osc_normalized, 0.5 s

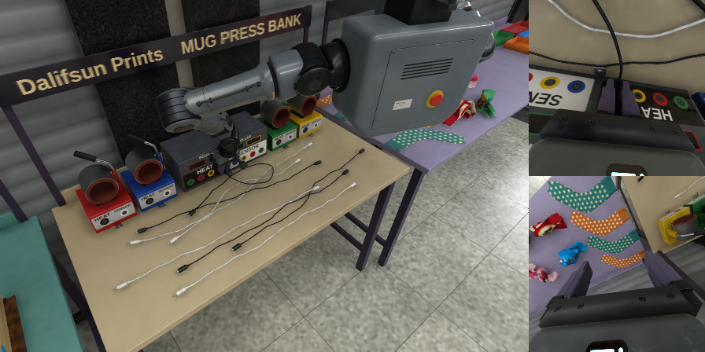R 539 -375 1342, 0 0 -100, 0 100 0, 94. L 342 437 853, 32 12 -94, -34 94 0, 13. Base. Camera -694 587 1730, 71 -22 -66, -30 -95 0

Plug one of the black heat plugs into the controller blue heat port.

[0.000, 0.000, 0.000, 0.000, 0.000, 0.000, -1.00, -0.029, -0.007, -0.009, 0.000, 0.000, 0.000, 0.99, 0.000, 0.000, 0.000]
